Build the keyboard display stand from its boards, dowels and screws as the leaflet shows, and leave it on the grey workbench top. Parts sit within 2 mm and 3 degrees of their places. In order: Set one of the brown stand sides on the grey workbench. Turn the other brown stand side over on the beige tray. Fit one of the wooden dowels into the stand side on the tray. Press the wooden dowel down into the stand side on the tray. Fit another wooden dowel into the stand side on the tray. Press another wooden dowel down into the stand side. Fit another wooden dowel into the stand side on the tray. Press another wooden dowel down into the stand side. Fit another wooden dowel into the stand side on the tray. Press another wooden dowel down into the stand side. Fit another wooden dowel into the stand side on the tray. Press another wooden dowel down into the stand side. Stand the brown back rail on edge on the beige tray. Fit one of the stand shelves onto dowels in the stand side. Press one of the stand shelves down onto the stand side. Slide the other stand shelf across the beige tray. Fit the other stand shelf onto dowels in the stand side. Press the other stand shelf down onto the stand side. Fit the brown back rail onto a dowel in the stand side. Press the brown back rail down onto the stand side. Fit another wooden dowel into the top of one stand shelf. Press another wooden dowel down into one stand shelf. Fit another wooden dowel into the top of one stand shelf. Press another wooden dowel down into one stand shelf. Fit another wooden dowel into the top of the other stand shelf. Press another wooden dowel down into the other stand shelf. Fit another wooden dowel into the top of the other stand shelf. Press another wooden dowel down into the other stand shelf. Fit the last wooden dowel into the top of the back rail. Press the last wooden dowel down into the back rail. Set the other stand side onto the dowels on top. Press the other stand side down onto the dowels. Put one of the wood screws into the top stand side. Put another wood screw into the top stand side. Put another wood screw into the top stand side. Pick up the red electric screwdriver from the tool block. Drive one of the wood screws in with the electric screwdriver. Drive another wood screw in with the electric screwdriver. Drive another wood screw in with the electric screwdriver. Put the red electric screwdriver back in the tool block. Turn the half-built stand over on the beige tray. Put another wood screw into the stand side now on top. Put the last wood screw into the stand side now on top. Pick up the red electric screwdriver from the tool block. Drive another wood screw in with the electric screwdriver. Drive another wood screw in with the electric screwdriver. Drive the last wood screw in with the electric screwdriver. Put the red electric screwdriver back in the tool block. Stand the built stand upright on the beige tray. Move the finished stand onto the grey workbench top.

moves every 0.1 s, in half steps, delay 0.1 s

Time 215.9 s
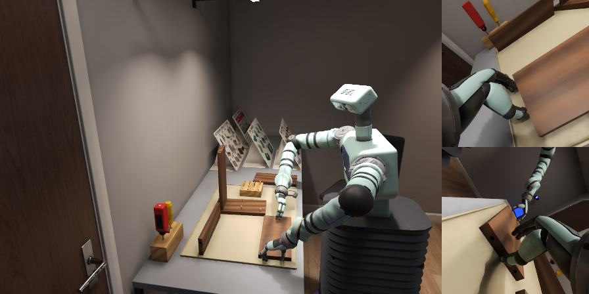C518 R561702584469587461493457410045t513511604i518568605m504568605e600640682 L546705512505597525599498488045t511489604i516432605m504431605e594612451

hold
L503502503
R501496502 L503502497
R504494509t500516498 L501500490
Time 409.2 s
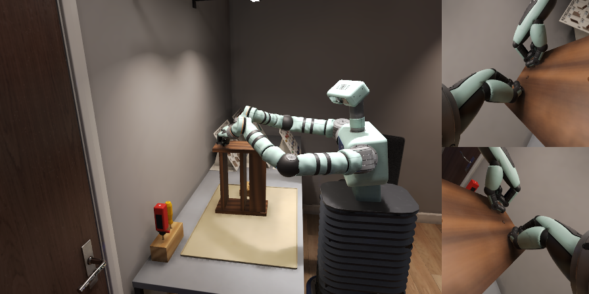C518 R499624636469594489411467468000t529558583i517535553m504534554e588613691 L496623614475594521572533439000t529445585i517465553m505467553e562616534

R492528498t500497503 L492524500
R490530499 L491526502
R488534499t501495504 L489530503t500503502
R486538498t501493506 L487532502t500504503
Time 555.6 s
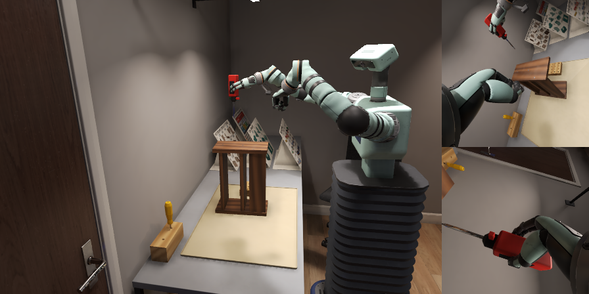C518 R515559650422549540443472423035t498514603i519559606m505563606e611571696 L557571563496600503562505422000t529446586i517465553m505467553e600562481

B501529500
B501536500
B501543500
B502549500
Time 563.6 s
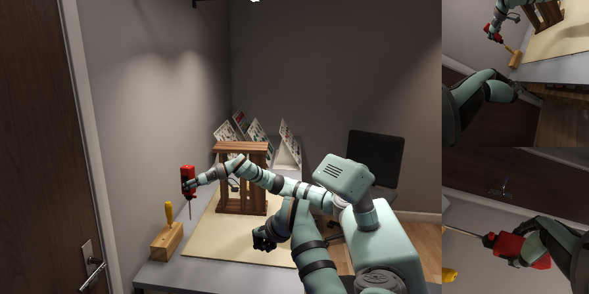C518 R463628519422548541444476421035t498514602i519559606m505563606e555649562 L525637425497600504562505422000t529446586i517465553m505467553e558631343

R438510521504498501500
R438514521
R442520521504498501500
R447530518
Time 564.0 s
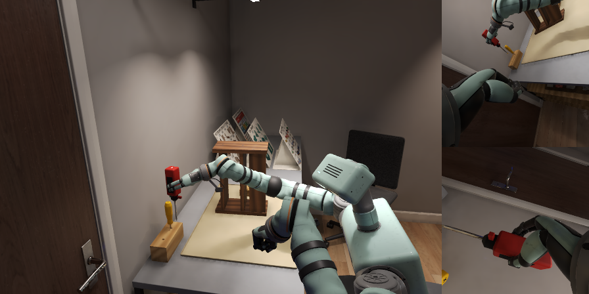C518 R449632523422548540445478420035t498514602i519559606m505563606e551649556 L525637425497600504562505422000t529446586i517465553m505467553e558631343

R451538517503500503500
R461548514504500501500
R470554510504498501500
R483550508
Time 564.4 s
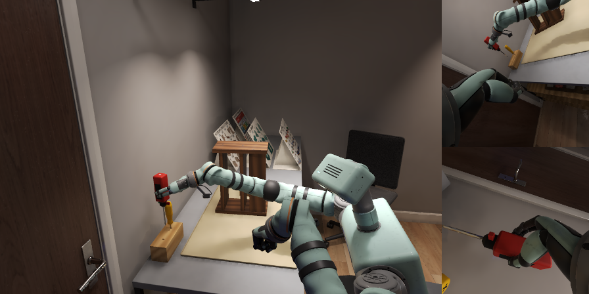C518 R438642527422547541446480419035t498514602i519559606m505563606e548652551 L525637425497600504562505422000t529446586i517465553m505467553e558631343

R495542503
R502532501
R504526501
R504512499
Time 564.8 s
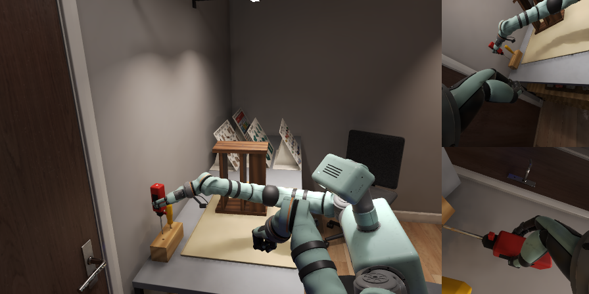C518 R435652527421546541446480418035t498514602i519559606m505563606e548657551 L525637425497600504562505422000t529446586i517465553m505467553e558631343

hold
hold
hold
R506500502
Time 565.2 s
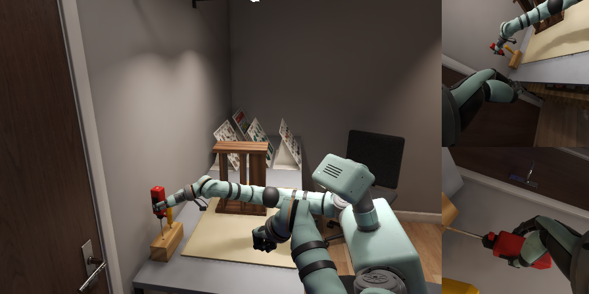C518 R435653527421546541446480418035t498514602i519559606m505563606e548658551 L525637425497600504562505422000t529446586i517465553m505467553e558631343

R508504502499500502500
R506502502
hold
hold
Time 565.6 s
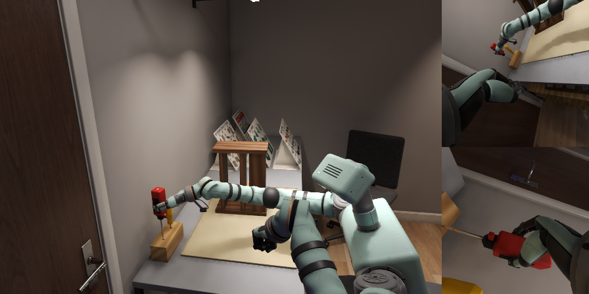C518 R436654528421545541446480418035t498514602i519559606m505563606e549659552 L525637425497600504562505422000t529446586i517465553m505467553e558631343

hold
hold
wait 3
R504498499
R504502499
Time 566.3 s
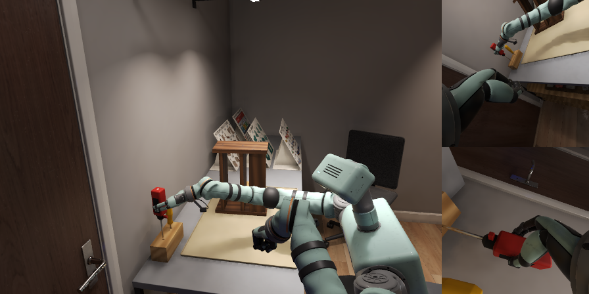C518 R436655527421545541446480418035t498514602i519559606m505563606e549659552 L525637425497600504562505422000t529446586i517465553m505467553e558631343

R504506499
R504506499
R504506499
R504504499
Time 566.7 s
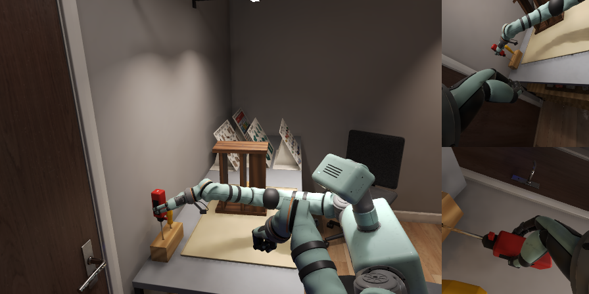C518 R435657527421545541446480418035t498514602i519559606m505563606e549660552 L525637425497600504562505422000t529446586i517465553m505467553e558631343

R506504500
R506504502
R504500501
hold
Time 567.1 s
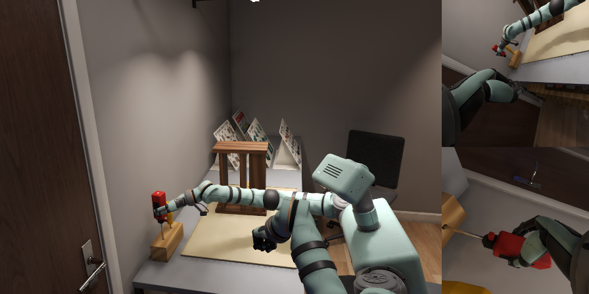C518 R436659527421545541446480418035t498514602i519559606m505563606e549661552 L525637425497600504562505422000t529446586i517465553m505467553e558631343

hold
R506506500
R506518500
R504522501499500498500
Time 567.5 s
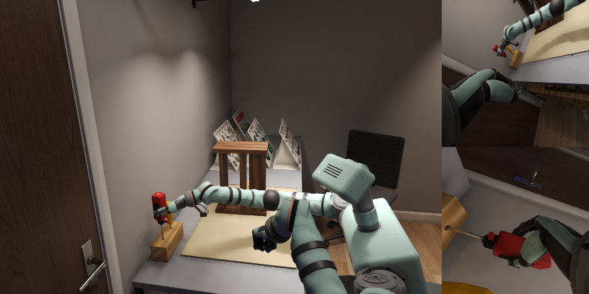C518 R436660527421545541446480418035t498514602i519559606m505563606e549662552 L525637425497600504562505422000t529446586i517465553m505467553e558631343

R504522501
R504522501497498497500
R504522499497498495500
R504520499
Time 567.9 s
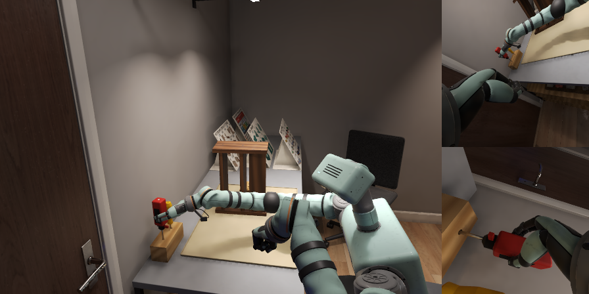C518 R435666527422548539446479418035t498514602i519559606m505563606e549665553 L525637425497600504562505422000t529446586i517465553m505467553e558631343

R504516499499500498500
R504512501
R506508502
R506502500
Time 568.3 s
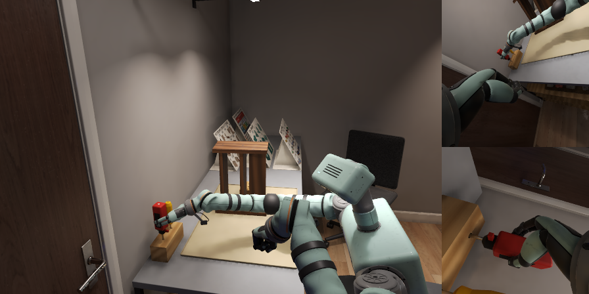C518 R435671527423550539446480418035t497514602i519559606m505563606e550667552 L525637425497600504562505422000t529446586i517465553m505467553e558631343

hold
R504496499
hold
R504496501t505516498i500490498m500495499
Rt502505500i500497500m500498500
Rt500499500i500501500m500501500
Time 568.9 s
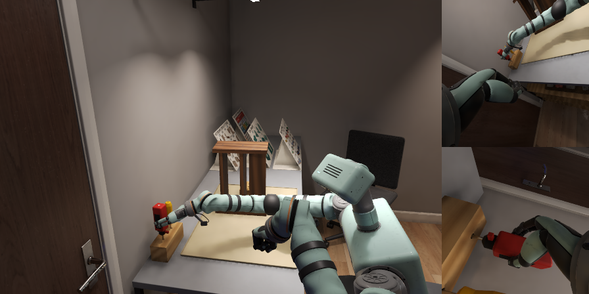C518 R435672527423550539446480418035t498514603i520559606m506564606e550667552 L525637425497600504562505422000t529446586i517465553m505467553e558631343

Rt499499500i499501500m500501500
Rt499498500i499502500m500502500
Rt500498500i500502500m500503500
Rt502495500i500507499m500505499
Rt508491501i499513499m499510499
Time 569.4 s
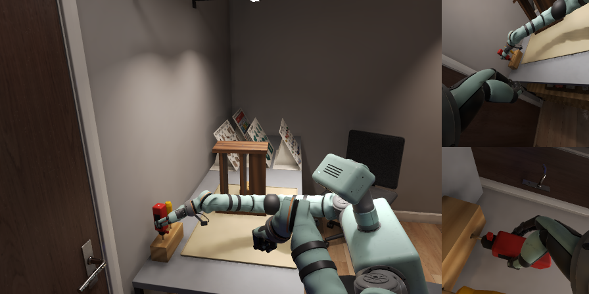C518 R436671527423550539446480418041t497511603i519562606m506566606e550667552 L525637425497600504562505422000t529446586i517465553m505467553e558631343

Rt511488501i499516499m498514499
Rt511492502m498510500
Rt508496501m499505500
hold
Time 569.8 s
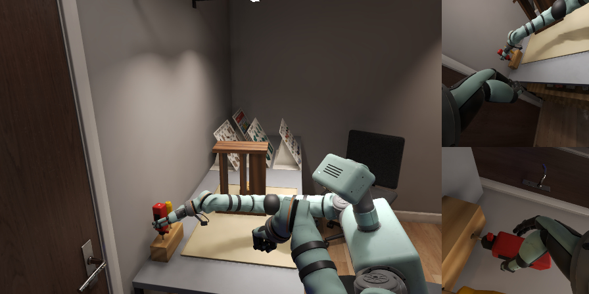C518 R436672527423550539446480418066t508500604i518578605m504579605e550667552 L525637425497600504562505422000t529446586i517465553m505467553e558631343

hold
Rt501500500
Rt501500500
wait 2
R521486492
R540474483
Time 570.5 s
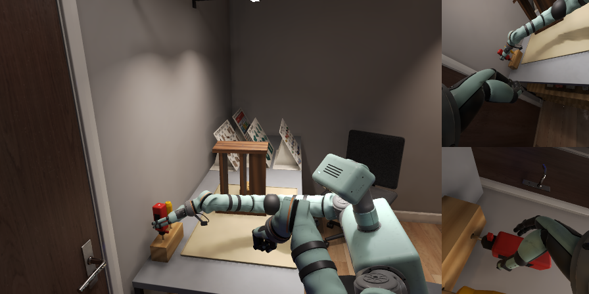C518 R436671527423550539446480418068t512499605i518579605m504580605e550668553 L525637425497600504562505422000t529446586i517465553m505467553e558631343

R545468480
R545468480
R548462477
R551452475
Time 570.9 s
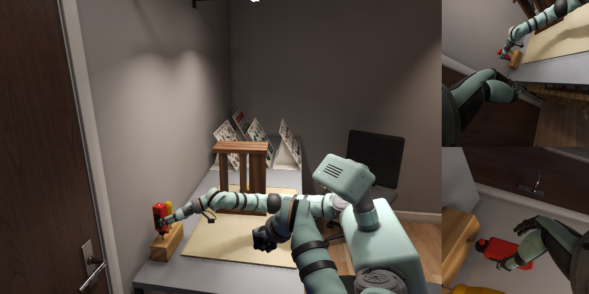C518 R446665522422550539446480418068t512499605i518579605m504580605e553669558 L525637425497600504562505422000t529446586i517465553m505467553e558631343

R556440472
R558436473
R538458484
R514482496
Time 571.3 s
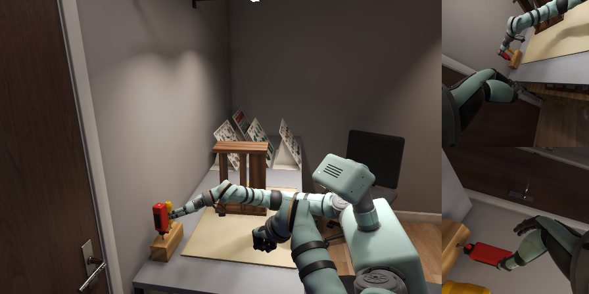C518 R457654517422549539446480418068t512499605i518579605m504580605e554665561 L525637425497600504562505422000t529446586i517465553m505467553e558631343

hold
hold
hold
hold
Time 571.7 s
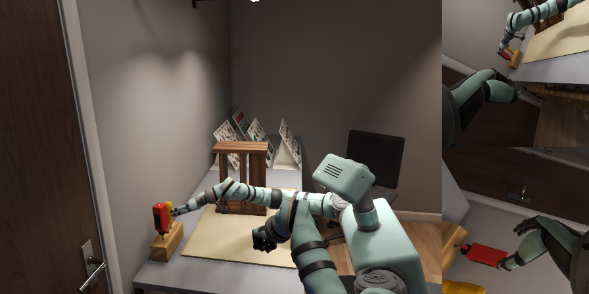C518 R457653517423550539446480418068t512499605i518579605m504580605e554665561 L525637425497600504562505422000t529446586i517465553m505467553e558631343

Lt500501501i500502503m500500501
Lt499510510i500505522m500501511
R502498501 Lt495532519i501489544m500491534
Lt489552517i502457548m499465547
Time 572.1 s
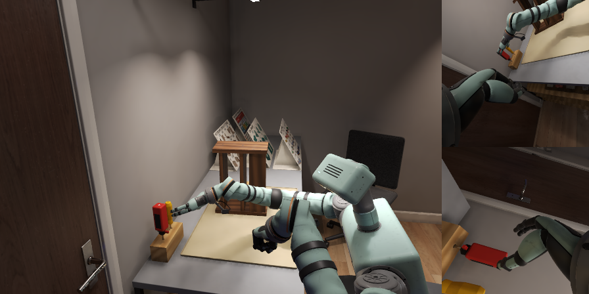C518 R457653517423550539446480418068t512499605i518579605m504580605e554665561 L525637425497600504562505422000t529452592i516470565m505468560e558631343

Lt486552508i503446532m499445539
Lt488536500i500457508m499452519
Lt493519497i499478497m499475503
Lm500490499
